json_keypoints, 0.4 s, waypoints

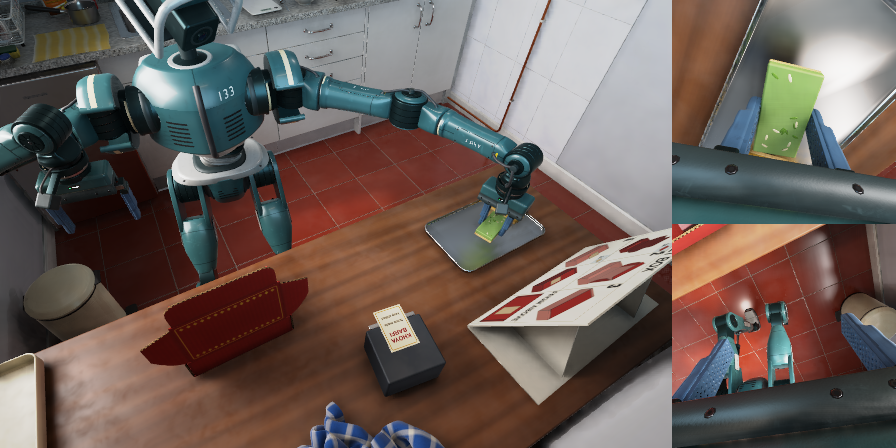R 348 -228 1081, 0 0 -100, 0 -100 0, 110. L 488 632 915, 0 0 -100, -88 -47 0, 46. Base. Camera 969 46 1637, -63 21 -75, 31 95 1
{"right": {"points": [348.5, -228.1, 1200.6, 348.5, -163.1, 1080.6, 348.4, -293.1, 1080.6]}, "left": {"points": [487.8, 631.5, 1035.1, 459.1, 616.1, 915.0, 517.0, 647.3, 915.1]}, "base": [0.0, 0.0, 0.000]}

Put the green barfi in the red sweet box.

{"right": {"points": [348.4, -228.2, 1200.6, 348.4, -163.2, 1080.6, 348.4, -293.2, 1080.6]}, "left": {"points": [463.4, 503.8, 1090.6, 432.1, 501.0, 970.6, 494.4, 506.0, 970.6]}, "base": [-0.1, -0.2, 0.000]}
